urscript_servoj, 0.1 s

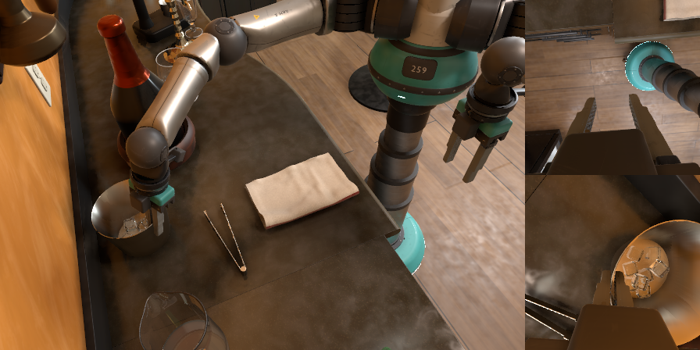R joints 96 44 -113 48 96 -71 14, 546 -422 85, 15 -17 -97, -18 -97 14, 5. L joints 112 50 -96 135 -72 88 -141, 270 117 186, 0 -1 -100, -70 -71 0, 44. Torso joints 316. Camera 844 13 773, -56 -31 -77, -39 92 -8
servoj([1.6750, 0.7751, -1.9727, 0.8436, 1.6672, -1.2340, 0.2470]) # right
rq_move(240) # right
servoj([1.9531, 0.8697, -1.6670, 2.3533, -1.2571, 1.5320, -2.4538]) # left
rq_move(114) # left
set_torso([0.316])

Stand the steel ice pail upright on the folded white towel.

servoj([1.6820, 0.7788, -1.9660, 0.8421, 1.6736, -1.2449, 0.2352]) # right
rq_move(254) # right
servoj([1.9533, 0.8711, -1.6668, 2.3539, -1.2570, 1.5321, -2.4544]) # left
